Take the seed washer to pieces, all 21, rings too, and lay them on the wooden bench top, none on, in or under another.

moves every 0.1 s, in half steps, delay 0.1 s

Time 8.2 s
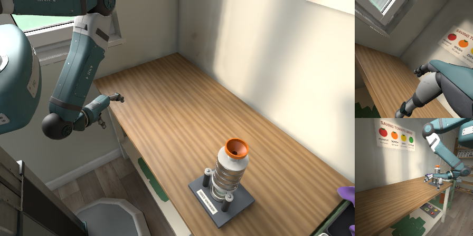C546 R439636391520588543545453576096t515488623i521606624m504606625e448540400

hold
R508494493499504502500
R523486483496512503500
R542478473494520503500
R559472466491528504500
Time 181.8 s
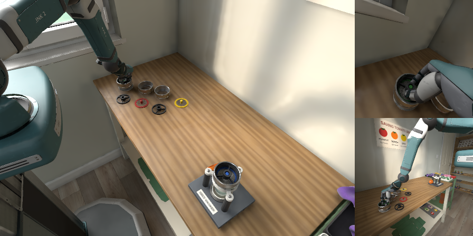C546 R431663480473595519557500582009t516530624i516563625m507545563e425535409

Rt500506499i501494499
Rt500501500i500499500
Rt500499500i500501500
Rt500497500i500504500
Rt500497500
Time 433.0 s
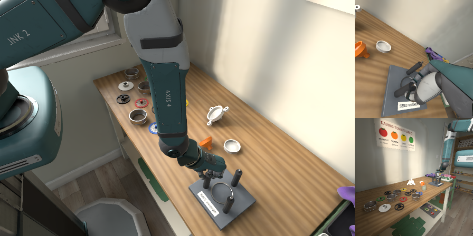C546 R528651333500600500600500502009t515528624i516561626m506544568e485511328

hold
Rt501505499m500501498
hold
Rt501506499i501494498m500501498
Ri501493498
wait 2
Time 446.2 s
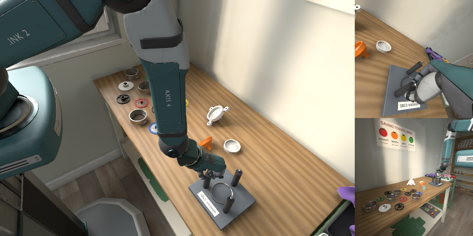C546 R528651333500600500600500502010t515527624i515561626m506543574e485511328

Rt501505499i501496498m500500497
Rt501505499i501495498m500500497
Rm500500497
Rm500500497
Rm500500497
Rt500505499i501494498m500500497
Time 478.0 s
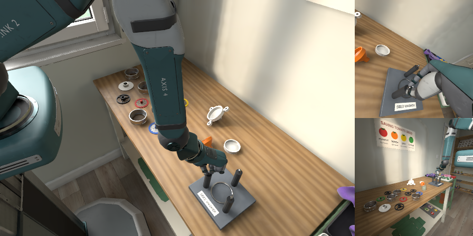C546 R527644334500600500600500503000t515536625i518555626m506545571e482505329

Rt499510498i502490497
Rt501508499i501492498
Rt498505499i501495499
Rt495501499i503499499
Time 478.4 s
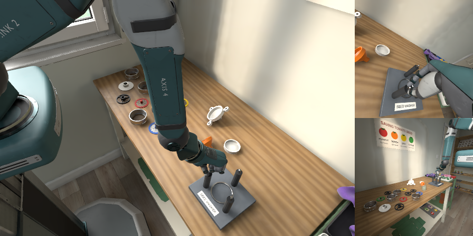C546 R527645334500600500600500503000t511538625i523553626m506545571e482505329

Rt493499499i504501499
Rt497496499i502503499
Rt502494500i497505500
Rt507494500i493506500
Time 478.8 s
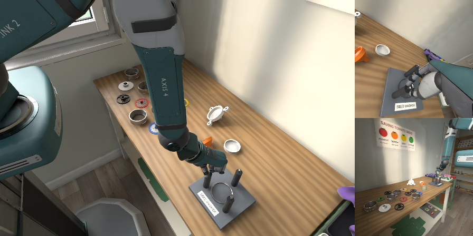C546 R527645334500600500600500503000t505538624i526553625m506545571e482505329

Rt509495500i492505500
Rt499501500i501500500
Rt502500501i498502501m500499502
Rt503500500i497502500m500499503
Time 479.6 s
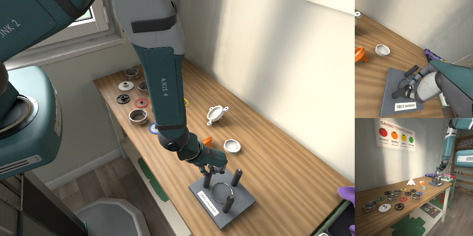C546 R527645334500600500600500503007t515530624i516563625m506544574e482505329

hold
hold
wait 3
R500506500
R500514500
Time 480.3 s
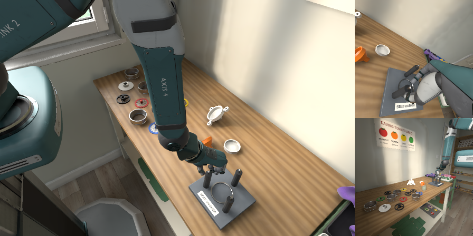C546 R527645334500600500600500503016t515525624i515568625m506544574e482505329

R500520500
R501520498
R500516500
hold
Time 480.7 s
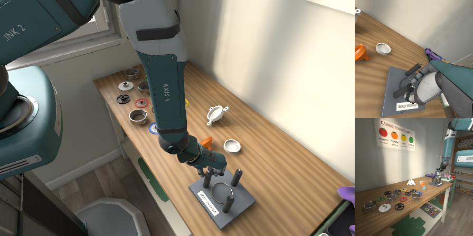C546 R527648334500600500600500503016t515525624i515568625m506544574e484509329

R500500500
hold
Rt500503500i500498500
Rt500506500i500496500
Ri500496500
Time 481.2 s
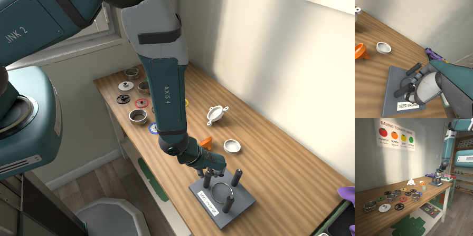C546 R527649333500600500600500503015t515526624i515568625m506544574e485509329

Rt500505500i500495500
Rt500499500i500495500
Ri500495500
Rt500504499i500498499
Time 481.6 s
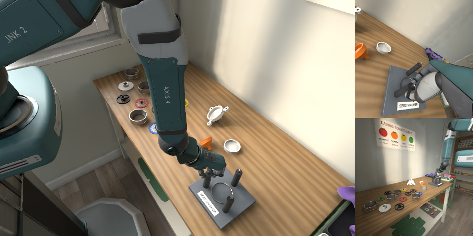C546 R527649333500600500600500503010t515528625i515563626m506544574e485509329

Rt501510498i501496498m500500498
Rt501512497i501494498m500500497
Rm500500497
Rt501509498m500500497
Rm500500497
Rm500500497
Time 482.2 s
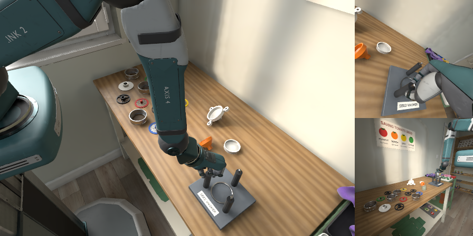C546 R527649333500600500600500503008t515530624i515562625m507544571e485509329

hold
Rm500500497
hold
Rm500500497
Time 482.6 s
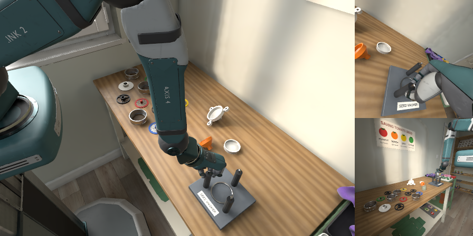C546 R527649333500600500600500503008t515530625i515562625m507544567e485509329

hold
Rm500501497
hold
hold
hold
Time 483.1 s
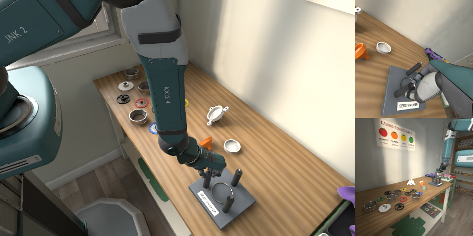C546 R527649333500600500600500503008t515530625i515562625m507545563e485509329

hold
Rt501506498m500500501
Rt500497500i500503500m500500502
Rt500495500i500505500m500500503
hold
Rt501498500i499503500m500500502
Rm500500502
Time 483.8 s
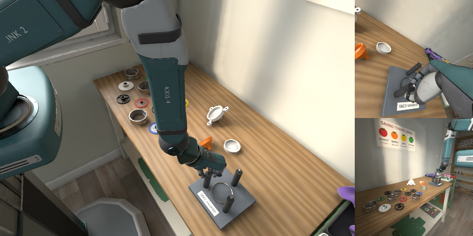C546 R528649333500600500600500503014t515526625i515566625m507545565e485509329

hold
Rt501503500i500496500m500500502
Rt501508499i501491499
Rt501512498i502487498
Rt498511498i502489498
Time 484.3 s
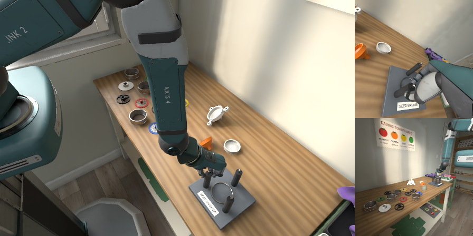C546 R527649333500600500600500503009t516529624i515562625m507545568e485509329

Rm500500501
Rt497510498i502491497
Rt496511498i503491497
Rt496512498i504490497
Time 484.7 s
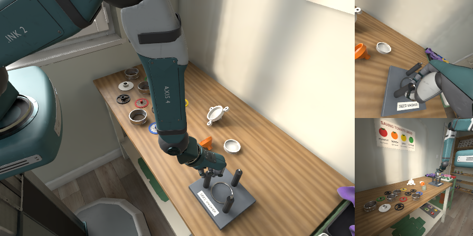C546 R527649334500600500600500503008t514530625i516561625m507545569e485509329

Rt496513498i505489497
Rt497513498
Rt498513498i503488497
Rt500513498i501488497
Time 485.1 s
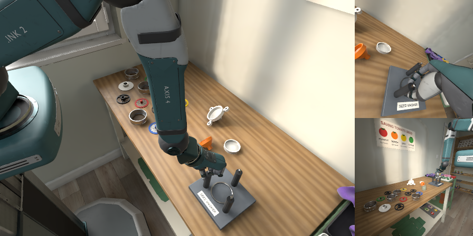C546 R527649333500600500600500503004t507533625i523560626m507545569e485509329

Rt496503500i503497500
Rt495500500i503500500
Rt495498500i504501500
Rt499496499i501503499
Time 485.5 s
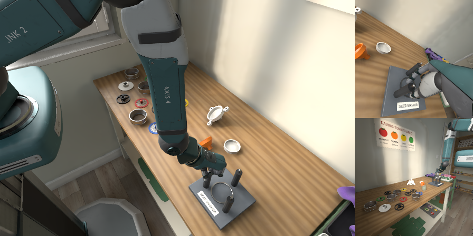C546 R527649333500600500600500502002t500535625i530558626m507545569e485509329

Rt506493500i495506500
Rt512492500i488508500
Rt514493500i486506500
Rt510498499i491501499
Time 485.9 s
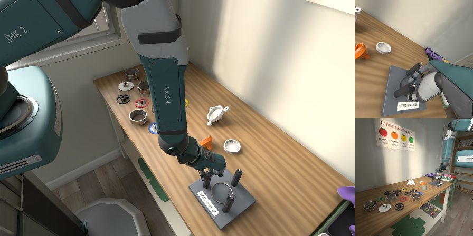C546 R527649333500600500600500503012t508528625i521565626m507545569e485509329

Rt506505499i497494499
Rt502510498i501489498
Rt501512498i501488498
Rt498510498
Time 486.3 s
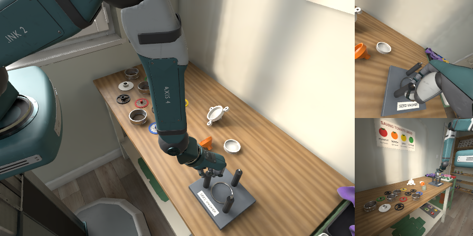C546 R527649333500600500600500503008t516530624i516561625m507545569e485509329

Ri502491498
Rt497510498
Rt496511498i504490497
Rt496512498i505490497
Rt496513498i505489497
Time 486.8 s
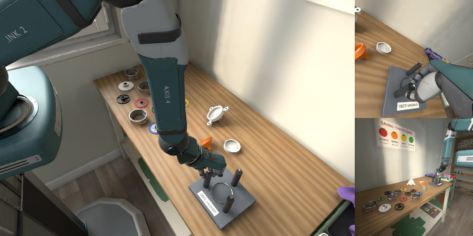C546 R527649334500600500600500503008t513530625i518561625m507545569e485509329

Rt497514498i503488497
Ri501488497
Rt500513498
Rt495501499i503499499
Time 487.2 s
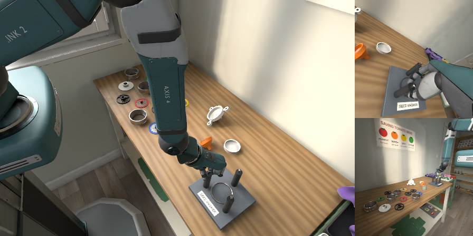C546 R527649334500600500600500503003t506534625i526559626m507545569e484509329

Rt494499500i504501500
Rt496497500i503502500
Rt502494500i498505500
Rt510493500i491507500
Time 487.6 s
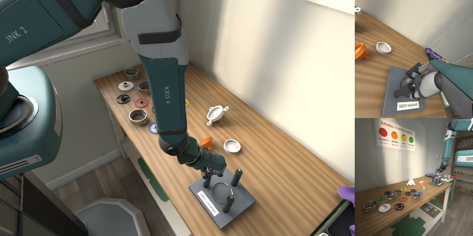C546 R527649333500600500600500503004t500533625i530559626m507545569e485509329

Rt514493500i486507500
Rt513496500i489503500
Rt507502499i494497499
Rt503508498i499491498
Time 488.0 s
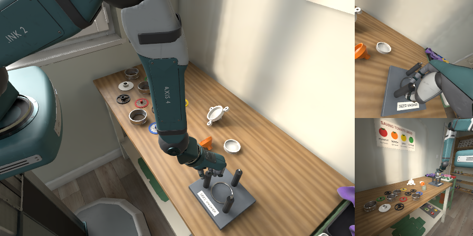C546 R527649333500600500600500503014t513527625i517566626m507545569e485509329

Rt501512498i501488498
Rt499511498i502490498
Rt498510498
Rt497510497i502491497
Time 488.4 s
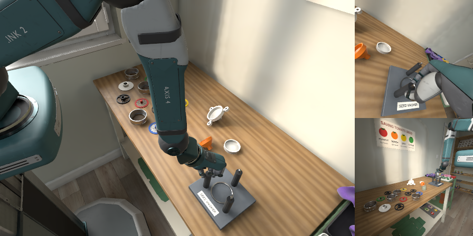C546 R527649333500600500600500503008t516530625i516561625m507545569e485509329

Rt496511497i503491497
Rt496512497i504490497
Rt496513498i505489497
Rt497514498i504489497
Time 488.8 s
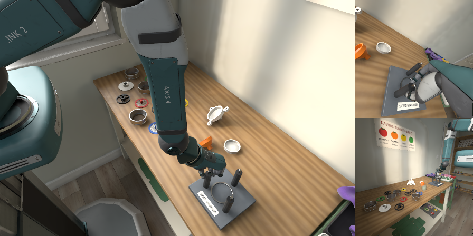C546 R527649334500600500600500503007t511530624i519561625m507545569e485509329

Rt498514498i502488497
Rt500513498i501488497
Rt496502500i503498500
Rt495499500i504501500
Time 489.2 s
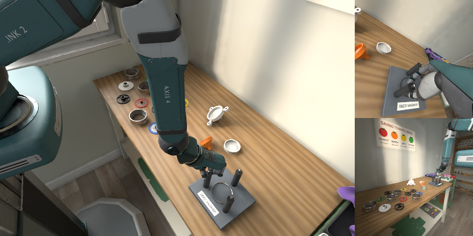C546 R527649334500600500600500503002t505535625i526558626m507545569e485509329

Rt495498500i503502500
Rt500496500i500504500
Rt507493500i494507500
Rt513493500i488507500
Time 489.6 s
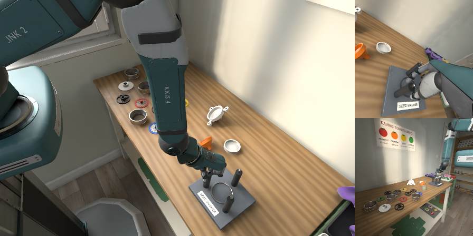C546 R527649333500600500600500503005t501532625i529561626m507545569e485509329

Rt514494500i487505500
Rt509500499i492499499
Rt504506499i497493499
Rt501511498i500489498
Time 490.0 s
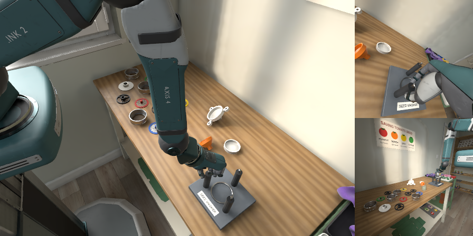C546 R527649333500600500600500503014t515527625i516566625m507545569e485509329

Rt498511498i501489498
hold
Rt498510498i502491498
Rt497511497i503491497
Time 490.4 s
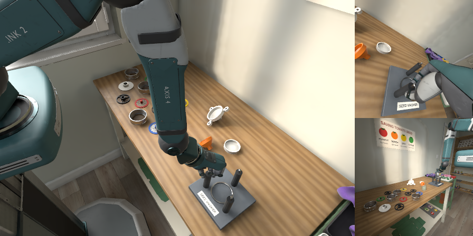C546 R527649333500600500600500503008t515530625i515561625m507545569e485509329

Rt496512498i504490497
Rt496512498i505490497
Rt497513498i505489497
Rt498514498i503488497
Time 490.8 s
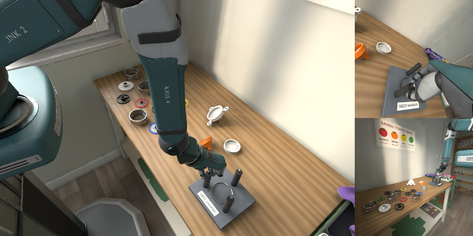C546 R527649334500600500600500503007t510531625i520561625m507545569e485509329

Rt499513498i501488497
Rt496503500i503497500
Rt495501500i503499500
Rt495499499i504501499
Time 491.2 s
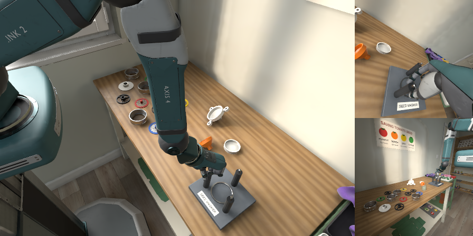C546 R527649334500600500600500503001t504535625i527558626m507545569e485509329

Rt498497499i502503499
Rt504493500i496506500
Rt511492500i490508500
Rt514493500i486506500
